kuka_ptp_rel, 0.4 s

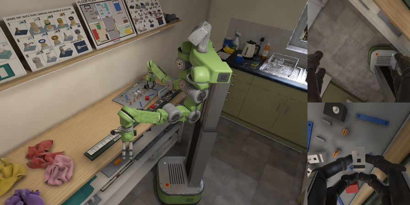R joints 54 -18 67 57 130 133 -98, 319 -524 949, 0 -1 -100, -100 8 0, 15, tips 18 -15 146, 18 16 146, -18 5 142, -18 -5 142. L joints 29 3 96 19 72 -162 133, 480 421 1146, 0 0 -100, 0 -100 0, 126, tips 18 74 147, 18 -74 147, -18 -74 147, -18 74 147. Torso joints 809. Base. Camera 411 1206 2068, -6 -80 -60, -100 4 5

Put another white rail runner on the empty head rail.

R: PTP_REL {A1 -15.54, A2 -4.87, A3 2.34, A4 3.92, A5 -1.81, A6 2.35, A7 2.19}
R: GRIP(0.3)
